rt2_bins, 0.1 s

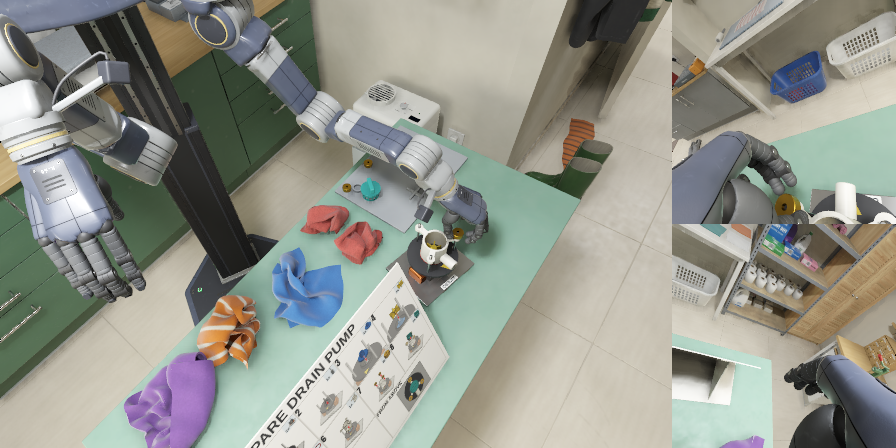R 545 -61 527, 0 0 -100, 100 0 0, 96, tips 15 -12 123, 21 106 124, 4 106 125, -13 107 122, -28 104 102. L 552 510 143, 0 0 -100, -66 -75 0, 24, tips 19 -26 125, 24 -65 125, 6 -65 125, -10 -40 66, -21 -39 59. Base. Camera 929 83 966, -54 19 -82, 44 90 -7

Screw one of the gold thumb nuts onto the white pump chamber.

0 128 128 128 128 128 128 0 128 128 128 128 128 128 128 128 128 128 128 128 128 128 128 122 127 128 128 128 128 203 128 127 128 128 128 128 128 128 128 128 128 128 128 128 128 128 128 128
